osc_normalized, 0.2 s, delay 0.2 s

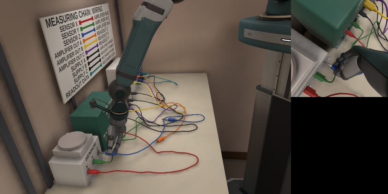R 646 -147 47, 52 41 -75, -44 -62 -65, 8, tips 14 35 124, 25 57 126, 7 58 125. Base. Camera 751 503 567, -34 -83 -44, -91 41 -9

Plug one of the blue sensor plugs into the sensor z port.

[0.008, -0.004, 0.004, 0.000, 0.000, 0.000, 1.00, 0.007, 0.048, -0.032, -0.008, -0.025, -0.015, -0.006, -0.027, -0.015, 0.000, 0.000, 0.000]
